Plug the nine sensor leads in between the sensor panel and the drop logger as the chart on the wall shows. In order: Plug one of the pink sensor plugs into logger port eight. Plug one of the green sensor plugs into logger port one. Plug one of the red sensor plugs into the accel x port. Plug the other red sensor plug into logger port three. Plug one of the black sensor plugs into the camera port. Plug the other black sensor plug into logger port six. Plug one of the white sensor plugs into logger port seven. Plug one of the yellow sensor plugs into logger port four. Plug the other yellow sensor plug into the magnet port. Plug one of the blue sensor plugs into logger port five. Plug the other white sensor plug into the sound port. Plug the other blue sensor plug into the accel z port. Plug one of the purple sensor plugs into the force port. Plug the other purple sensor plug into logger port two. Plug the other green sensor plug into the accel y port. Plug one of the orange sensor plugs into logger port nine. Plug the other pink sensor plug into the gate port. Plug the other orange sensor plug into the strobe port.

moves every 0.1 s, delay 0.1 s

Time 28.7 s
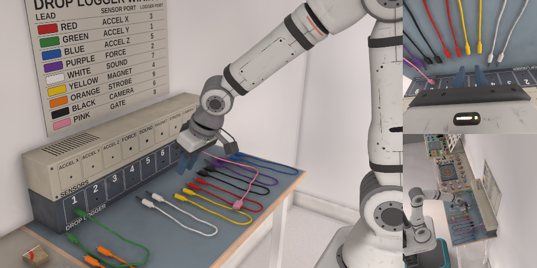C523 R490616462466590527437500422023e578507417

R510509509
hold
R500500500
hold
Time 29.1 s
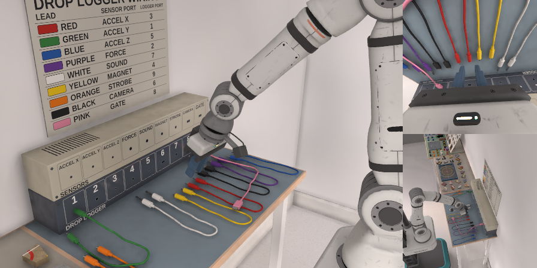C523 R494619466467590527437500422023e578507418

R500502501
R500508501500499500500
R500515502
R500519502
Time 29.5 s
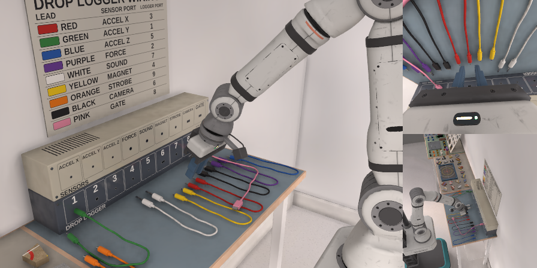C523 R494622466467590527438500422023e577507419

R500519501500499500500
R501517500
R501513500
R501508500
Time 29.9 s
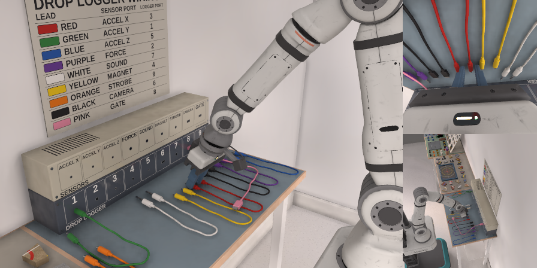C523 R494630466466590527439501421023e571509422

hold
R500501500500500500477
hold
hold
hold
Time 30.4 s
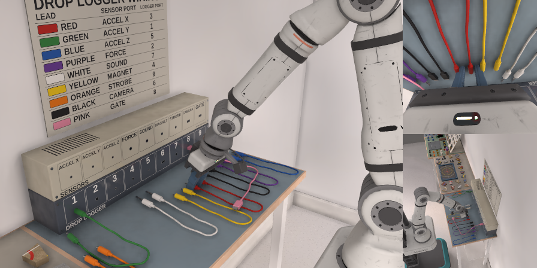C523 R495630466466590527439500421019e571509422

hold
hold
hold
hold
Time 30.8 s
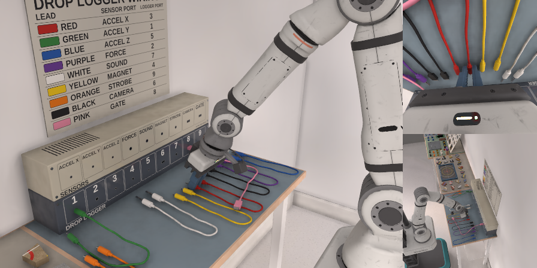C523 R495630466466590527439500421010e571509422

R503488499
R505473497
R506452496500499500500
R504440497500496500500
